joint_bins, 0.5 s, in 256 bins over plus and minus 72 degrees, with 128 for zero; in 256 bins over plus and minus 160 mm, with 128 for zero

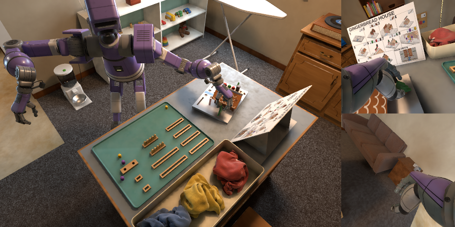R joints 140 86 -105 127 -119 80 -112, 458 -367 1002, 0 0 -100, 90 -43 0, 34, tips 15 22 125, 24 71 126, 6 71 125, -10 40 66. L joints 3 39 62 109 42 -80 33, 306 621 897, 24 -11 -96, -50 -87 -2, 27, tips 15 -26 125, 24 -67 125, 7 -68 125, -10 -40 66. Torso joints 398. Base. Camera 1143 317 1816, -65 1 -76, 1 100 -1

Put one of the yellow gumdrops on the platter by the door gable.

128 128 128 128 128 128 128 90 128 128 128 128 128 128 128 128 128 128 128 128 128 130 130 129 129 124 129 72 128 128 128 128 128 128 128 128 128 128 128 128 128 128 128 128
